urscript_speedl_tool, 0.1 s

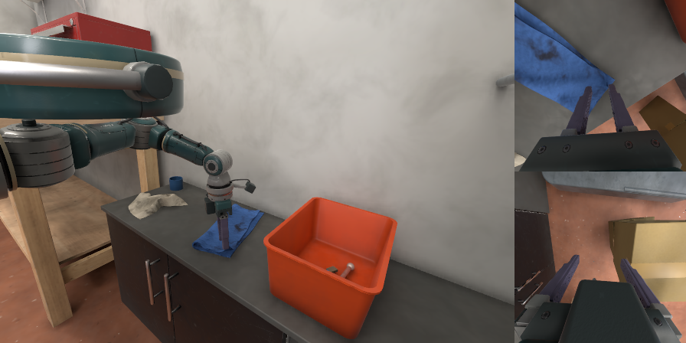R -223 315 55, 0 100 0, -57 0 -82, 80. L -75 392 555, 6 100 2, 36 0 -93, 31. Camera 433, 2 31 95, 100 -5 0

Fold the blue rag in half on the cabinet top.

speedl(in_tool([0.000, 0.000, 0.000, 0.00, 0.00, 0.00]), a=5) # right
rq_move(0) # right
speedl(in_tool([-0.044, -0.027, -0.037, 0.00, 0.00, 0.00]), a=5) # left
rq_move(155) # left
